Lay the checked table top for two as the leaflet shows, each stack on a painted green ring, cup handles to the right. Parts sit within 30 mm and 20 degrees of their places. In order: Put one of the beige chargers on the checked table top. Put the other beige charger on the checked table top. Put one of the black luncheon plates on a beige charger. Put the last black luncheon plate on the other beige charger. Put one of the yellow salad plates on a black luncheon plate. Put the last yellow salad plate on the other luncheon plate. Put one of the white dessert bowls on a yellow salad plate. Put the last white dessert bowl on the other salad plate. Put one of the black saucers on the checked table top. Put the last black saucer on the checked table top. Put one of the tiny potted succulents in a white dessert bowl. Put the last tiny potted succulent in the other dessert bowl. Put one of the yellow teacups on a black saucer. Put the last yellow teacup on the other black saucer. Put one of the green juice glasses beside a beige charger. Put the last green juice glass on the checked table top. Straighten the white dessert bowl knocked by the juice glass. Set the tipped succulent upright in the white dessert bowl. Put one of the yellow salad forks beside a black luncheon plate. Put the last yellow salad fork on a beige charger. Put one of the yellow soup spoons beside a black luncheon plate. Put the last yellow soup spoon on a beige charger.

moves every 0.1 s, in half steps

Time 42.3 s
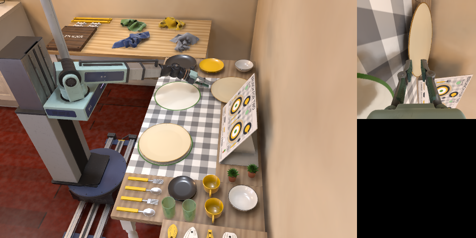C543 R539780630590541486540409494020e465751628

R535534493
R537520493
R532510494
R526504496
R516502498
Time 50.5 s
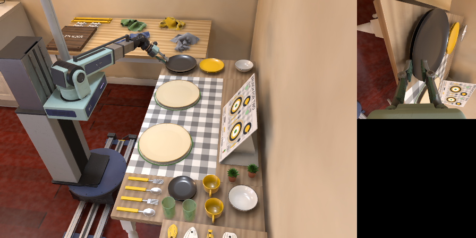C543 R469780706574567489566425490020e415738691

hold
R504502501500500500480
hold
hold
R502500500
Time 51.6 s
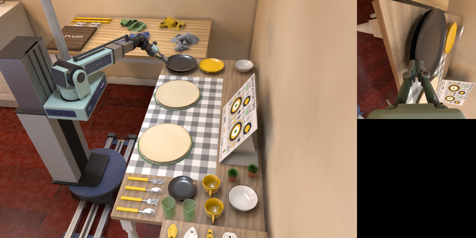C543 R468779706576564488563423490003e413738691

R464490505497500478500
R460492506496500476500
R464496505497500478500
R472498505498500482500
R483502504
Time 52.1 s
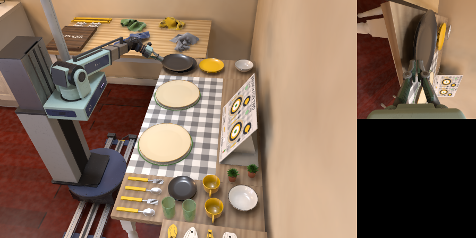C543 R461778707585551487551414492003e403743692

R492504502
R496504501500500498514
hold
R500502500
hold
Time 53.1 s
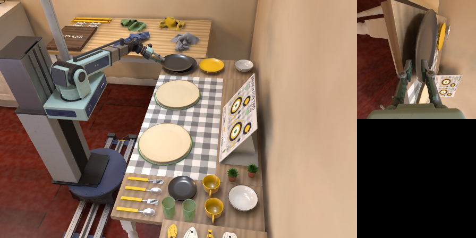C543 R463781707585550487550413492020e403746692

R516506496
hold
hold
hold
R500500500500500500480
hold
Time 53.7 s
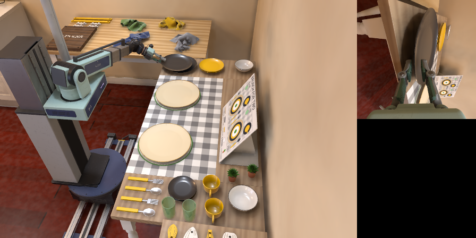C543 R464781706585550487550414492018e405747692

hold
hold
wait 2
R500492500500500498500
R496480501499500494500
R492462502499500490500
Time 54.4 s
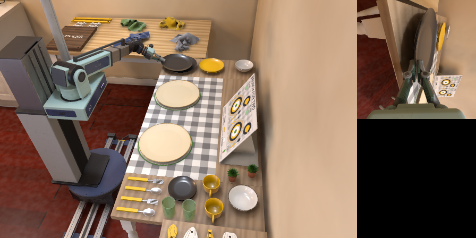C543 R464780706586550486549413492003e405746692

R488446503499500486500
R490446501498500484500
R492462500
hold
hold
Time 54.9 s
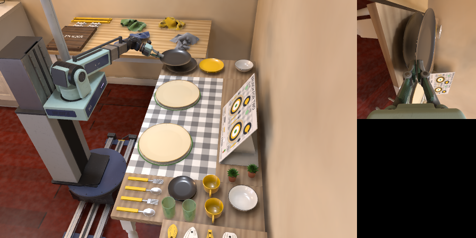C543 R462772707589544486544410493003e402742692

hold
hold
R508498467499506496500
R516500432499514494500
R521498394499522496500
R520496375499528496500
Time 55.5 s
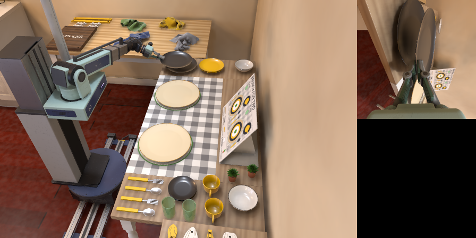C543 R464772698588543480542410491003e403742687

R516494366499530496500
R514494360499532496500
R514494360499530496500
R516494360500530498500
R519494361500532498500
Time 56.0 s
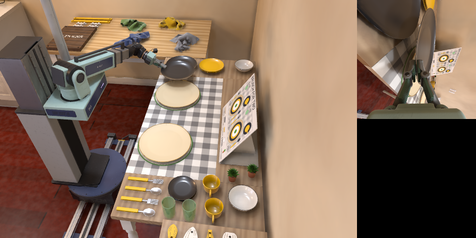C543 R468771668581543461539410481003e409741670

R519496363499532496500
R521496363499532496500
R521498363499530496500
R519498361497530497500
R517498362497530497500
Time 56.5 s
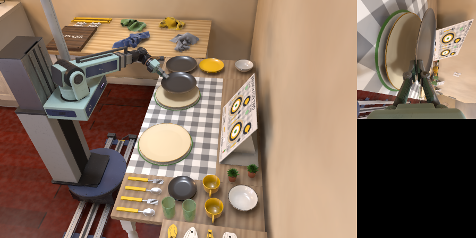C543 R473771639570544444533410472003e417740653

R515498362497530497500
R515498362498530499500
R510498361498532499500
R507498362498532499500
R502496361497532497500
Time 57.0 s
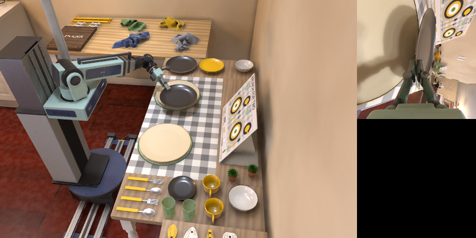C543 R476771609555544429526410465003e425740635

R500496362497530497500
R498496360498530499500
R494496361498530499500
R492496362498530499500
R488496363498530499500
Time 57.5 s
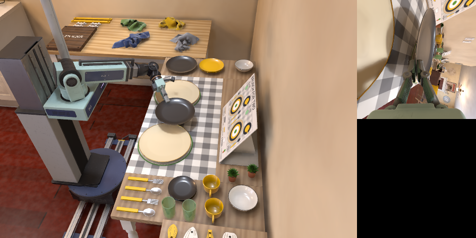C543 R476771579538544419518410460003e432739615

R486496363498530499500
R484498364498530499500
R483506366496530499500
R482518372496528499500
R485542399496526499500
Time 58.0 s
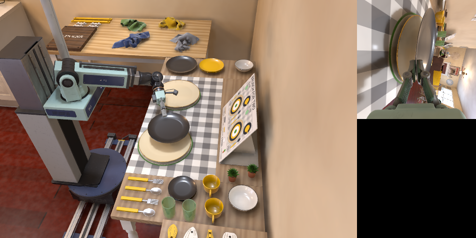C543 R473772550519544412508410457003e438740595

R488560429498522499500
R495560462502514500500
R498546484504508501500
R500526498506502500500
R500514500505500503514
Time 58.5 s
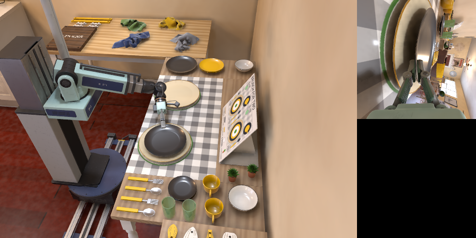C543 R471782540510546412504411454003e442748588

R500506500507500502508
R500498500
R500498500502500501500
hold
hold
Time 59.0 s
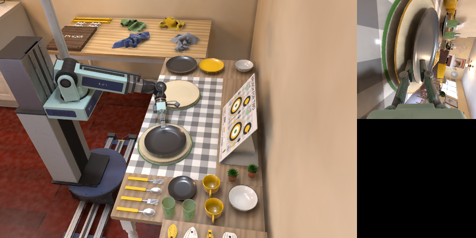C543 R471783540509548413505412452014e442747587

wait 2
R500490516
R497480538500500500506
R495468569500494500500
R494460592500486500500
R497458612500478500500
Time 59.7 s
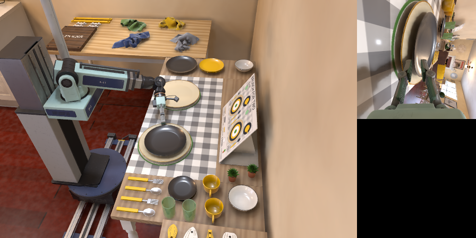C543 R471778550512548413507412452020e440743595

R501462626500474500500
R507472632500472500500
R511482635500470502500
R512492637500470502500
R508498640502468500500
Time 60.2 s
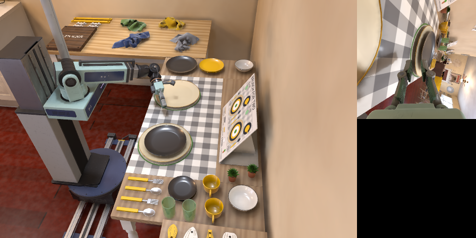C543 R472772578529548418517413455020e433738615

R502500640502466500500
R496500639502466500500
R492498640500464502500
R488498641500464502500
R486498640500464500500
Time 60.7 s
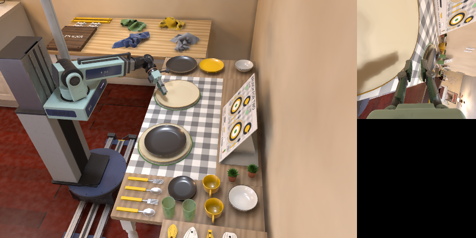C543 R471772608549549428528413460020e424738634

R484498640502464500500
R486498640502462500500
R486500640500462502500
R488500641500462502500
R490500641500464502500
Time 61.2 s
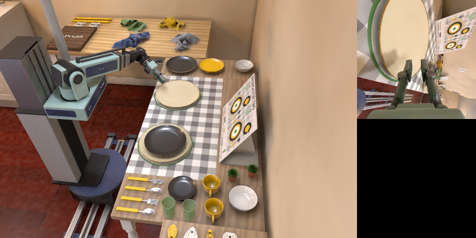C543 R467771637566549443538413469020e413738651

R492500642502464500500
R492500642502464500500
R492502642502464500500
R492502642500466502500
R492500642500466502500
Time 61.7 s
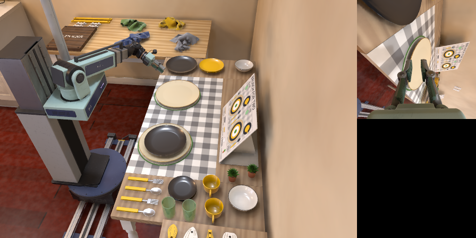C543 R465771668578550462545413479020e407738668

R492500642500468500500
R490500641500468500500
R490500639500470500500
R489500629502472500500
R490502614502476500500
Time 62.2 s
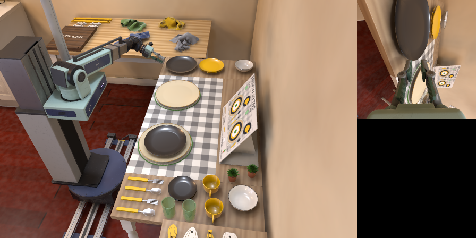C543 R462771697585550480549413489020e403738686

R494502576500484500500
R497502538
hold
hold
hold
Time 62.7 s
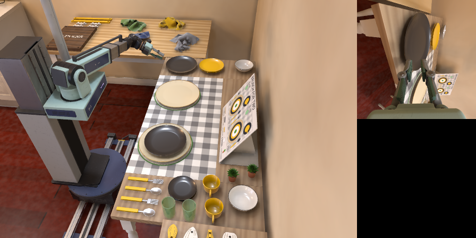C543 R462772707586550486549413493020e402739692

R504522501
R511544501
R519560501
R525560500
R528550497
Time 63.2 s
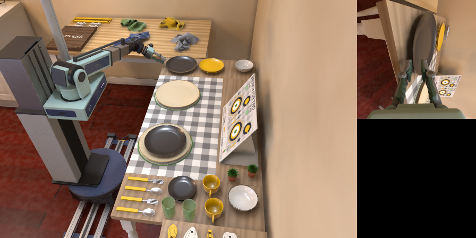C543 R465781707586550486549413493020e405746693

R528536497
R530522497
R532512496
R530506495
R526502496
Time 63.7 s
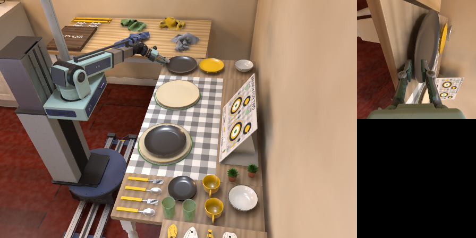C543 R471785706586550486549413493020e411750693

R516502498
R512502499
hold
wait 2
R502502500500500500480
hold
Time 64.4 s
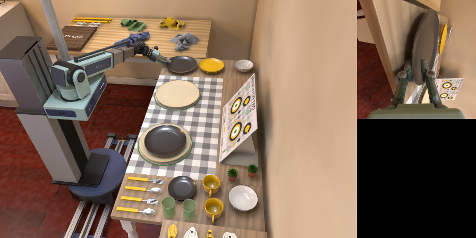C543 R473785706586550487549413493020e413750692

hold
hold
R500498500
hold
R498494500
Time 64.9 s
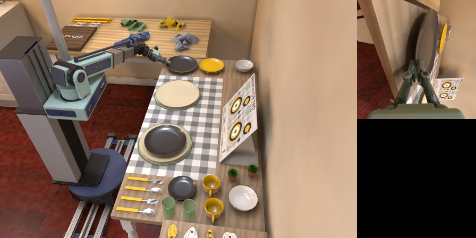C543 R473785706586549486548413493003e413751692

R494482501500500498500
R490464501500500494500
R488446501499500488500
R488448501499500486500
R492464500
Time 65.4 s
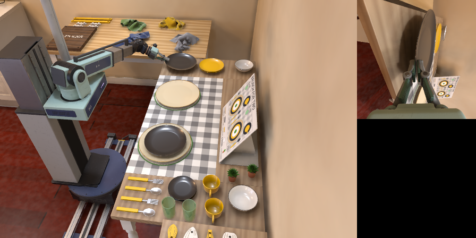C543 R471778706588546486546411493003e410746692

R496482501
hold
R500496500499500496500
R500498500499500494500
hold
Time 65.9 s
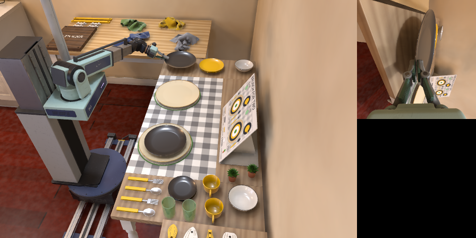C543 R471776706589544486544410493003e409745692

hold
hold
R500490469499510496500
R504484435499520496500
R506476400499530496500
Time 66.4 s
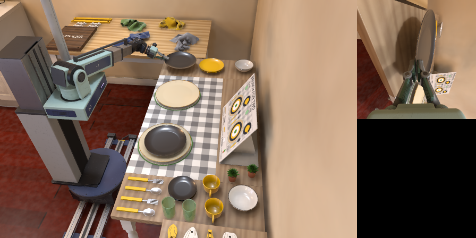C543 R471775702588543482542410491003e410745691

R508472383499536496500
R507470372499540496500
R508472368499542496500
R506474369500540498500
R506478369500540498500
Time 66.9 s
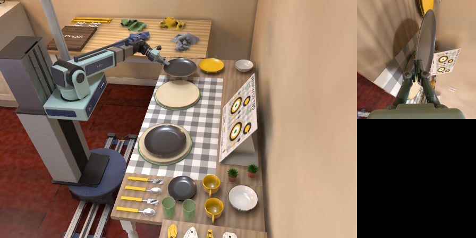C543 R473770675580543458538410479003e415740679

R508486366499540496500
R508498366499542496500
R507518370497542497500
R505538381498540499500
R504558408498536499500
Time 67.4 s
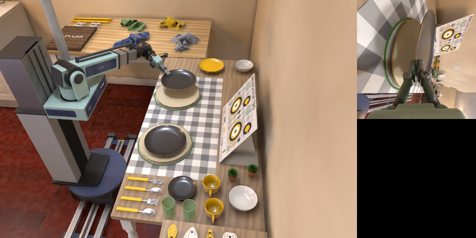C543 R475771647563543436530410469003e424741665

R501570440500530498500
R501562471502520500500
R499544490505510503500
R500524498505502505500
R500514500504500507514
